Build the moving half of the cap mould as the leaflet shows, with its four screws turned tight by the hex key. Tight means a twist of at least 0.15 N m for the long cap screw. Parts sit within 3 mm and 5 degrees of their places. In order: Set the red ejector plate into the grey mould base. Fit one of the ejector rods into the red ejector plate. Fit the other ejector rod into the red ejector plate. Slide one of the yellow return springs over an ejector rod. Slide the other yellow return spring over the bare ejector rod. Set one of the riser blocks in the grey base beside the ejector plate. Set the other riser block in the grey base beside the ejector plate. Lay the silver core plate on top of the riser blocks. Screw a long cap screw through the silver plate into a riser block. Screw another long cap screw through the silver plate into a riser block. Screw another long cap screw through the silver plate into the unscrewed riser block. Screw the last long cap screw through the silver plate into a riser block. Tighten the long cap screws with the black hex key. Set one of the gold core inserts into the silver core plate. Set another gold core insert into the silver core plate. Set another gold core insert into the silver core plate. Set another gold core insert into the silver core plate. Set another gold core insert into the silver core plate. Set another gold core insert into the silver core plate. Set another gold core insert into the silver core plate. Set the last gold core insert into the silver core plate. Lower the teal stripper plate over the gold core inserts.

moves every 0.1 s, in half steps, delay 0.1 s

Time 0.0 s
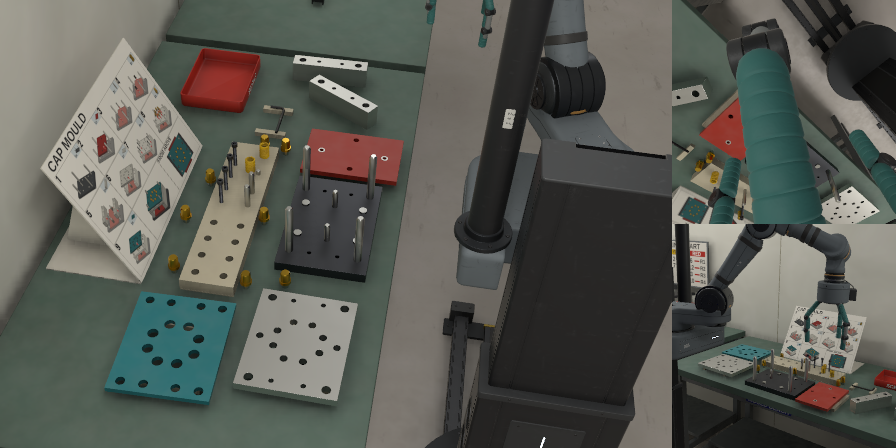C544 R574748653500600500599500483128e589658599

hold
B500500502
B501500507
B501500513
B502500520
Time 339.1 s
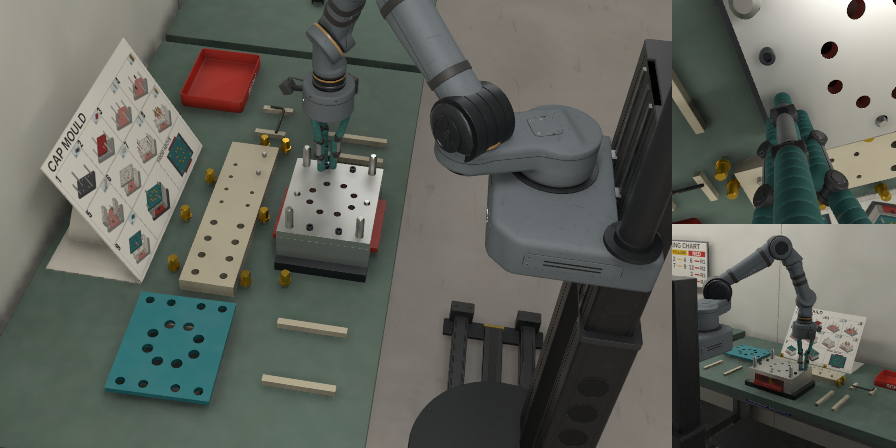C544 R504801607500600501509501400013e522678582

R500500500501580501500
R500500500500554500510
R500500500499526499509
R500500500500508500500
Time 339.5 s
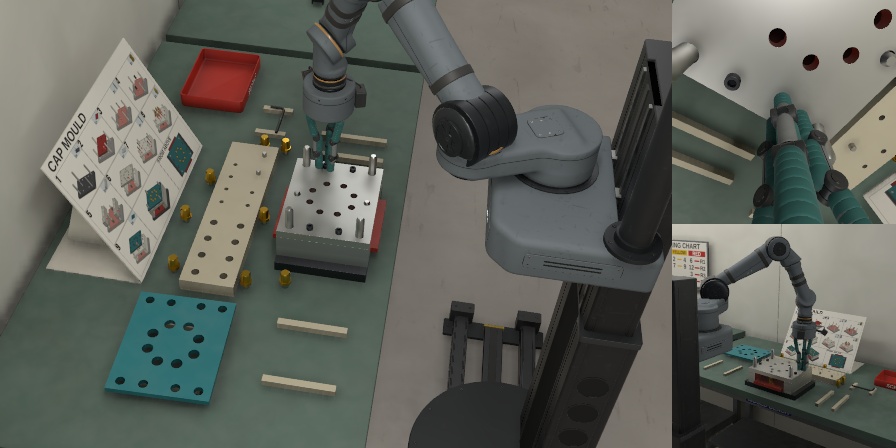C544 R504801607500600501458501409017e523678581

hold
hold
hold
R500500500500510500489
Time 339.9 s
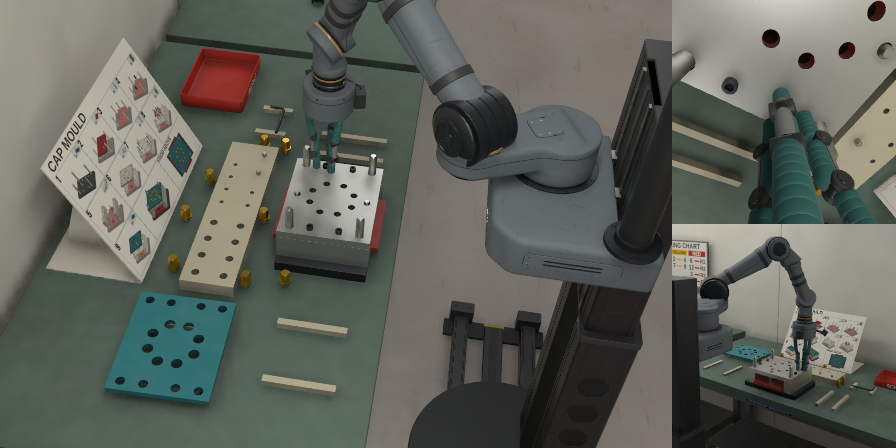C544 R504801607500600501457501410022e523678581

R500500500500522500500
R500500500500538500500
R500500500500548500500
R500500500500542500500
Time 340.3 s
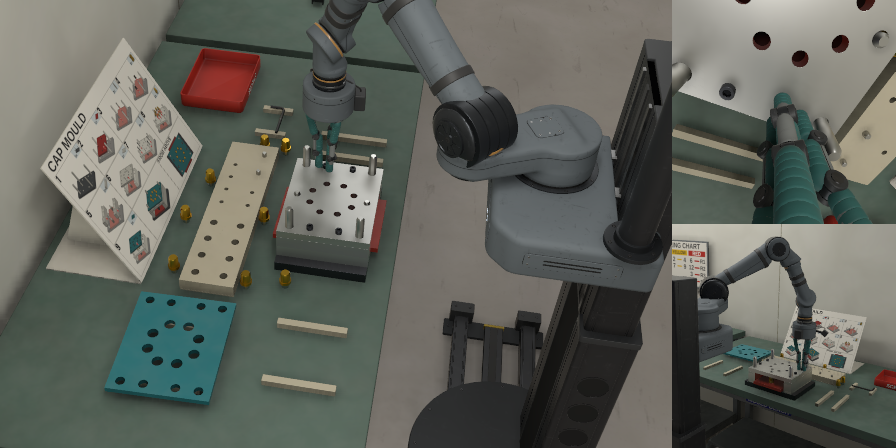C544 R504801607500600501443501418013e523679580

R500500500500528500506
R500500500500498500500
R500500500500468500500
R500500500500434500500
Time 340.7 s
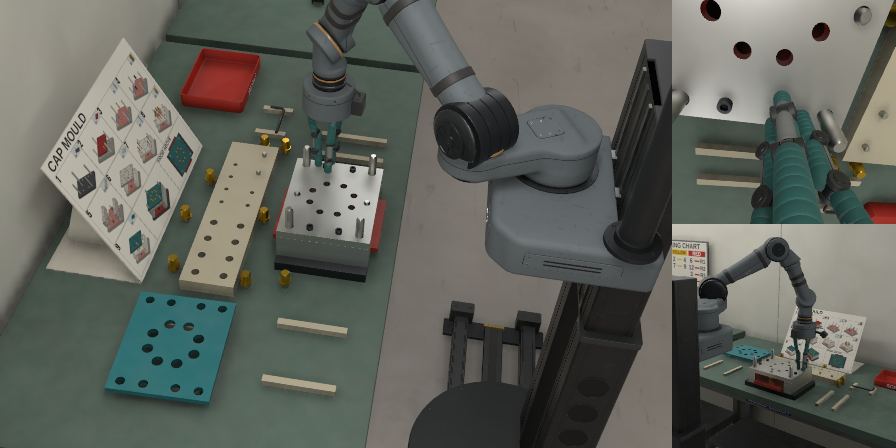C544 R504801607500600501432501427019e523679580

R500500500499408499500
R500500500500396497500
R500500500500396500500
R500500500500396500500
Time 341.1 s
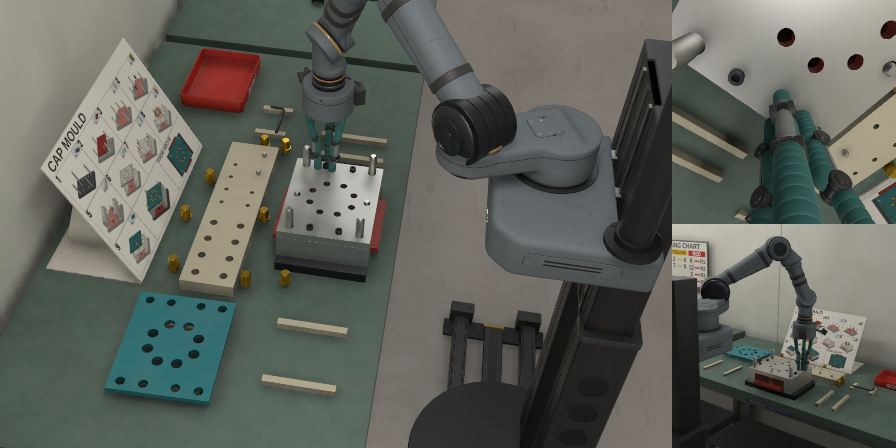C544 R504801607501600501493501400019e522678582

R500500500499396499500
R499500501499396499500
R500500500499398499500
R500500500500396500500
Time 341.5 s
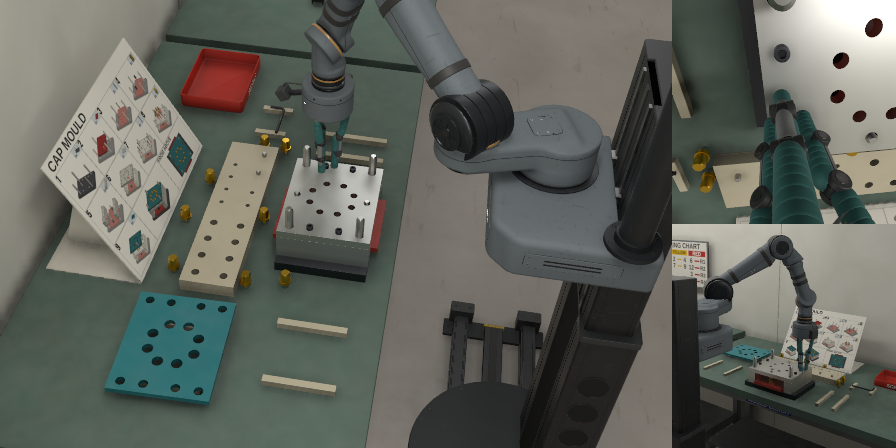C544 R504801607501600501565501424019e521676584

R500500500500396500500
R500500500499396499500
R500500500499400499500
R500500500497422500500
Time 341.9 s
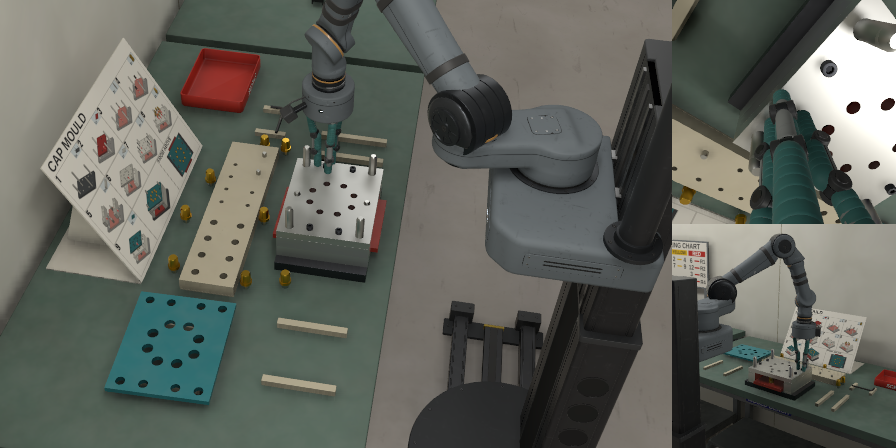C544 R504801607501600502600500491019e520675585

R500500500497450500492
R500500500500490500500
R500500500500530500500
R500500500500566500500
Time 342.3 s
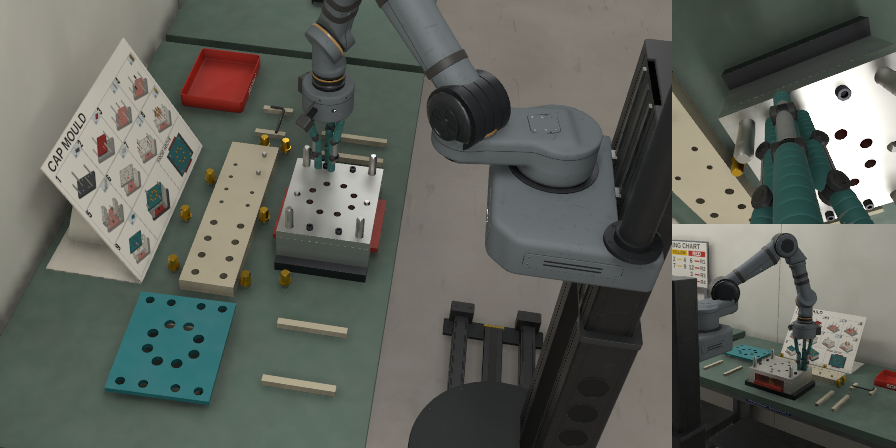C544 R504801607500600501599500516013e520675586

R500500500501592501500
R500500500501604501500
R500500500501606501500
R500500500500604500500
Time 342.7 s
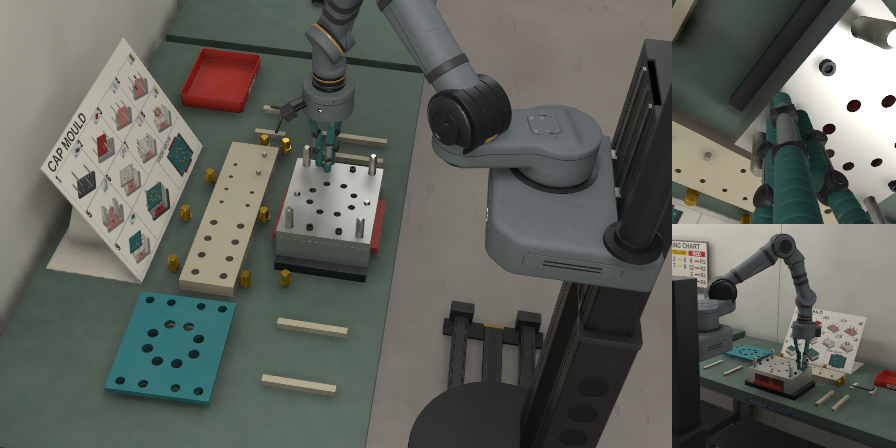C544 R504801607500600501587500451013e521676584

R500500500501604501500
R500500500501604501500
R500500500501606501500
R500500500500606500500
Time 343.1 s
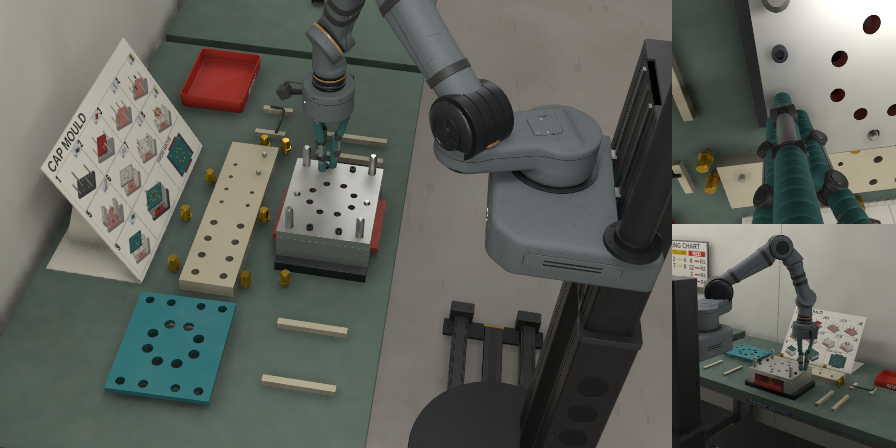C544 R504801607500600501527501404013e522677582

R500500500500604500500
R500500500501604501500
R500500500501600501500
R500500500500580500500
